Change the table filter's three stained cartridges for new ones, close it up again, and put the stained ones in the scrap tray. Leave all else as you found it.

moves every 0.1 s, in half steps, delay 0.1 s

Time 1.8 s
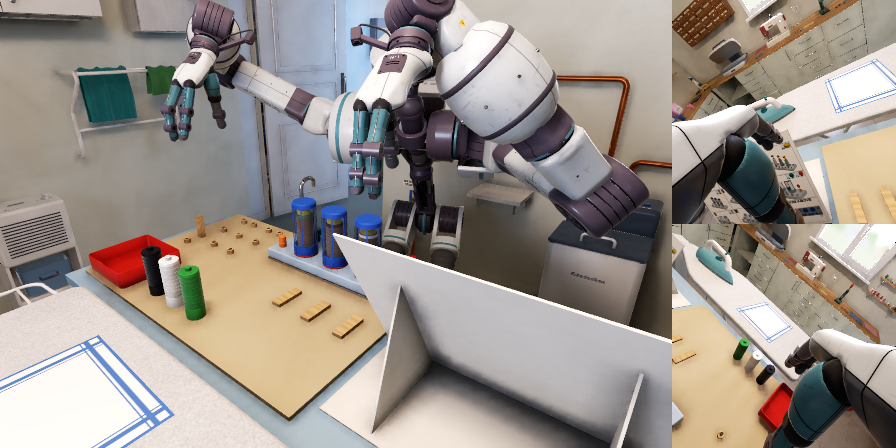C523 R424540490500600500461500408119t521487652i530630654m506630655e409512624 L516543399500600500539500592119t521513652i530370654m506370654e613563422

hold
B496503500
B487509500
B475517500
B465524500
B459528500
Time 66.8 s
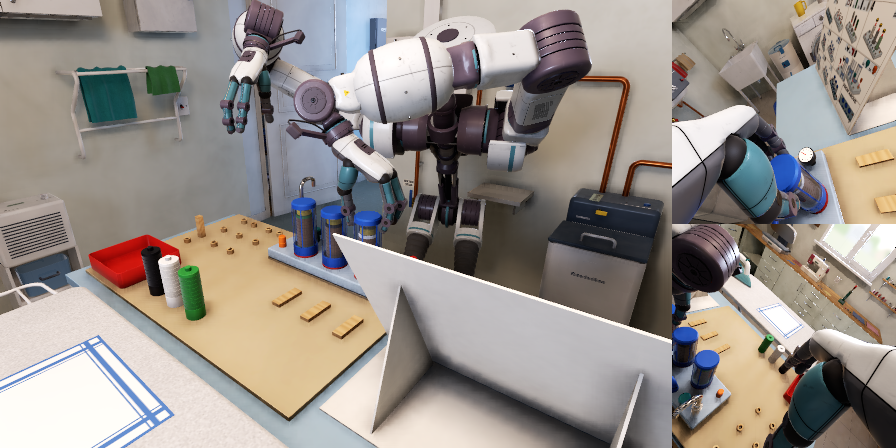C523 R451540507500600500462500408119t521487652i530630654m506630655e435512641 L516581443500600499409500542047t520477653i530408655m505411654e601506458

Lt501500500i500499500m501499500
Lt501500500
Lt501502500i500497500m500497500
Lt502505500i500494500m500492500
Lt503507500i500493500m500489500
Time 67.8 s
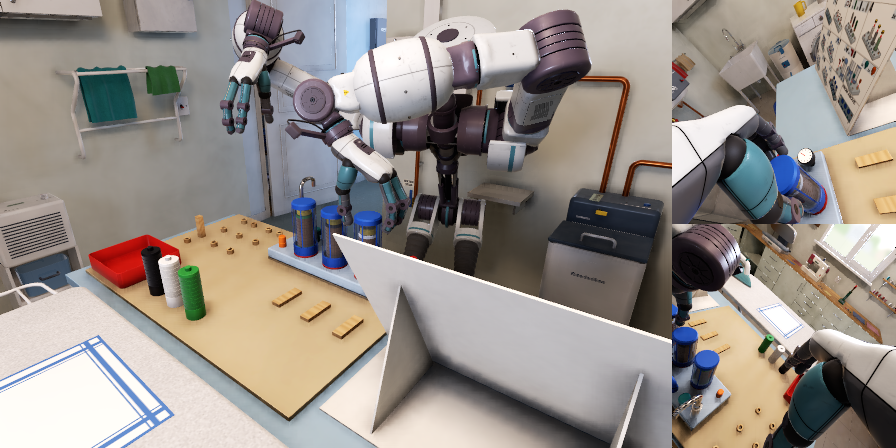C523 R451540507500600500462500408119t521487652i530630654m506630655e435512641 L516580443500600499409500542064t522484653i530400655m505400655e601506458

L500506500500530500500
L500504500500546500500
L500500500500560500500e544488495
L502498501502576501500e561486493
L503498499502588501500e579492488
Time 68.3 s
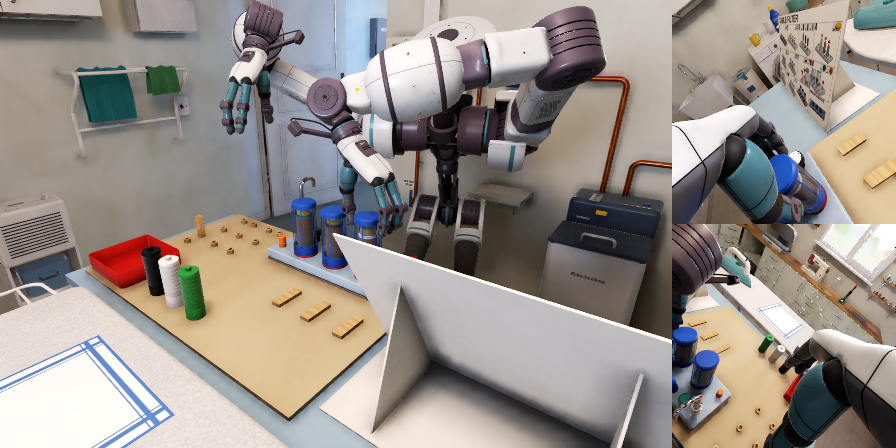C523 R451540507500600500462500408119t521487652i530630654m506630655e435512641 L515581443501600500434500575064t522484653i530400655m505400655e606505457

L503500499499594502500e592504482
L502500501499594502500e602542465
L502500501501592503500
L502502496503592503500
L501500498501594503500e604546481
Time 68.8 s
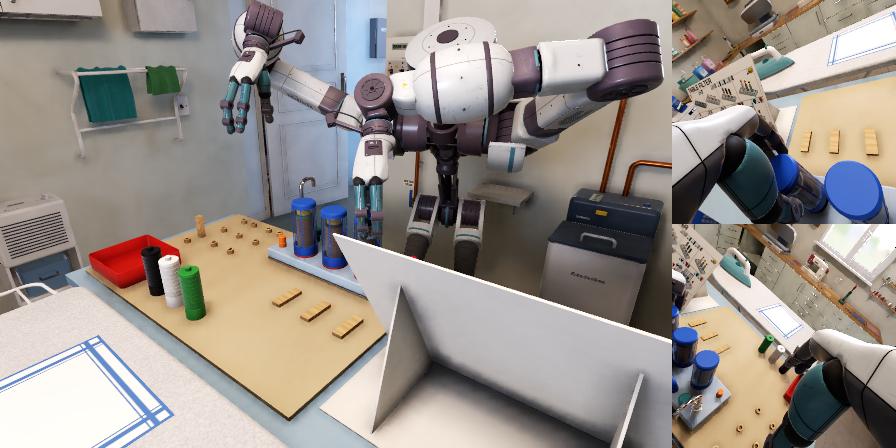C523 R451540507500600500462500408119t521487652i530630654m506630655e435513641 L516581443501600500516500599064t522484653i530400655m505400655e630510451

L502500501501592503500e595548486
L500498500503588503500e583550487
L501502498503584503500e567554489
L500500496503578503500e552552489
L501502498503574503500e535554489
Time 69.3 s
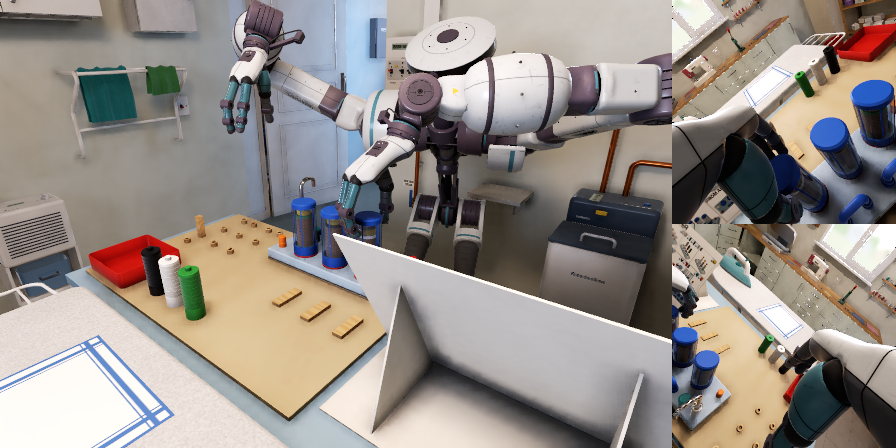C523 R451540507500600500462500408119t521487652i530630654m506630655e435512641 L516581443502600499584499555064t522484653i530400655m505400655e651522447

L499498497503566503500e522548490
L501502498504552502500e507544490
L498500499504534502500e499530493
L498500499502516501500
hold
